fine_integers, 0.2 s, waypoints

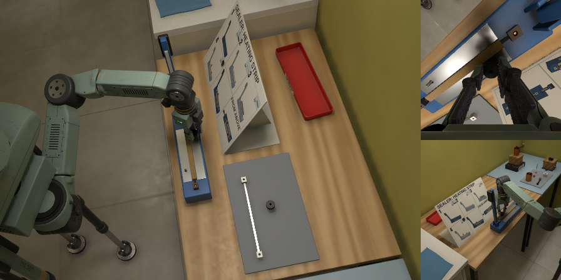R 533 365 89, 0 0 -100, 28 96 0, 24. Base. Camera 891 -338 1351, -20 46 -86, 97 21 -12
53264,36539,8927,-4427,-31098,50,2374,0,0,0

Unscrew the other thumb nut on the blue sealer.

53261,36734,8767,-4344,-31112,41,2994,2,-2,-1
